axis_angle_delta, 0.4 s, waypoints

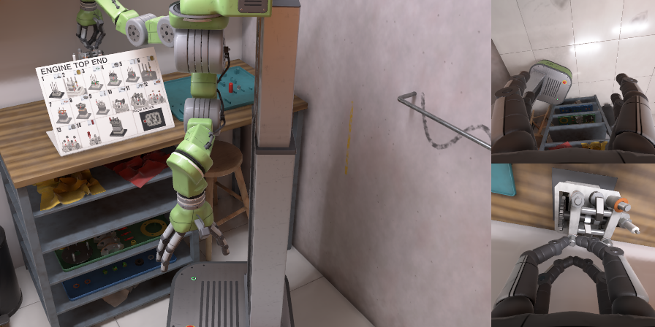R 541 -606 1026, 10 -13 -99, 74 67 -1, 6, tips 18 -12 146, 18 10 146, -18 4 145, -18 -5 145. L 96 468 924, 0 0 -100, 93 37 0, 126, tips 18 74 147, 18 -74 147, -18 -74 147, -18 74 147. Base. Camera 22 1412 1782, -4 -84 -54, -100 3 2

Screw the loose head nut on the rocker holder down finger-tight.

right position: -0.3 -0.3 0.0; rotation: -0.02 0.01 -1.00 13.3; gripper: 0.0; thumb: 0.1 2.8 -1.7; index: -0.1 -4.0 -2.7; middle: 0.0 -3.5 -2.7; ring: 0.0 3.6 -2.7
left position: 0.0 0.0 0.0
base: 0.0 0.0 0.0
